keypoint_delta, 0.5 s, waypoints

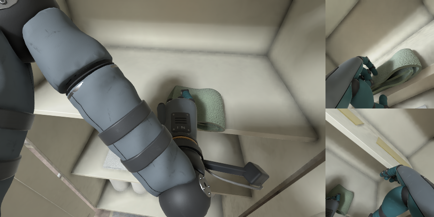R 66 -50 150, 12 94 31, 19 -33 93, 96, tips 15 -12 123, 21 106 124, 4 106 125, -13 107 122, -28 104 102. L 46 307 272, 2 79 61, -2 61 -79, 30, tips 16 -16 107, 16 -78 107, 6 -43 74, -10 -40 66, -21 -39 60. Camera 1264, 0 71 71, 100 0 0

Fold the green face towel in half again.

R500500500500500500500500500 L499490500501497504501503497t500498499i500502500m500500500r500500500l500500500
